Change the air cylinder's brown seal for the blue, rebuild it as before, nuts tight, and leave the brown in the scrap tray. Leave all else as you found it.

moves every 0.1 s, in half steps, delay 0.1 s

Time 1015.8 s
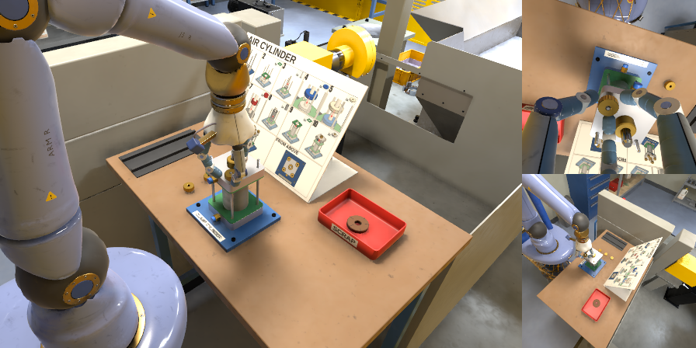C539 R489621392500600500456500590028t500478646i519512646m481511646e443525334

Rt500511495i487492493m514492493
Rt500521489i474485483m526485483
Rt500518491i479488487m523487486
Rt500518491i480488488m523487486
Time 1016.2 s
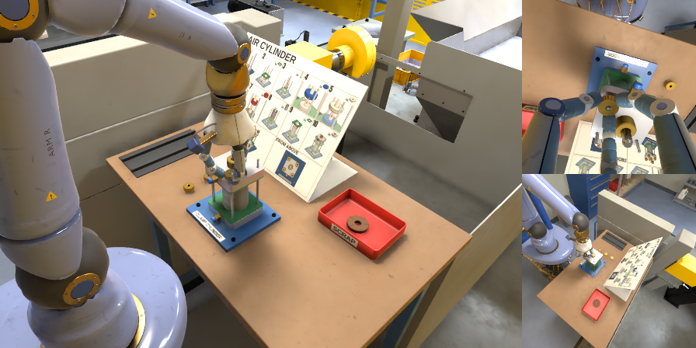C539 R489621392500600500456500590020t500482645i514509644m484510645e443525334

R500498500500524500500t500519490i479487486m524486484
R500498500500562500500i480487487m524486485
R498498500500586500500t500519490i478488486m524484484
R498498498500594500500t500521488i474488483m525481481
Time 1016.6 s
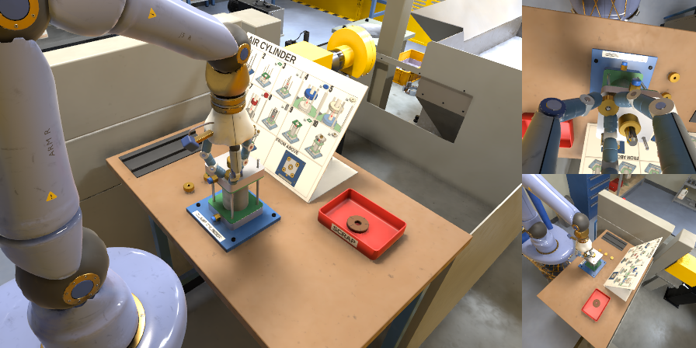C539 R489621393500600500486500599020t500482645i515506644m485512645e443525334

R498500498500594500500t500523487i472488481m526479479
R498500498500590500500i471488481m527478479
R498498498500564500500i472488481m526477479
R498498498500528500500t500521488m525477480
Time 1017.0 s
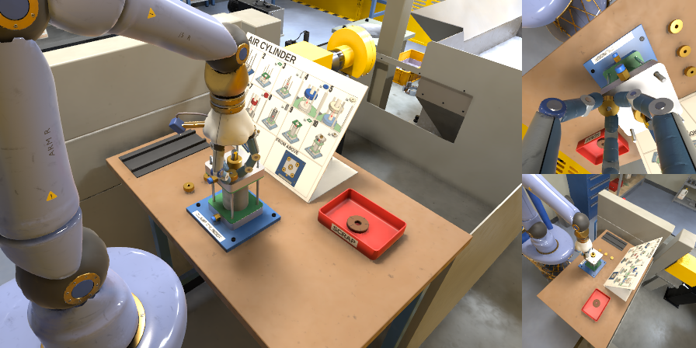C539 R489621393500600500551500586019t500483645i515507644m485512645e443525334

Ri473489482
Rt500520489i473489483m524477481
Rt500519489i475489484m524480481
Rt500509496i487494494m512489493
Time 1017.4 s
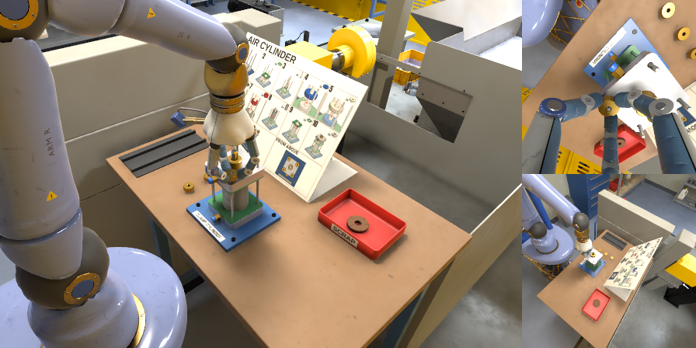C539 R489621393501600500557500582019t500483645i514508644m484512646e443525334

Rt500499500i500499500m501500500
Ri501500500m500501500
Rt500499500i501500500m499500500
Rt500498499i501500499m499500499
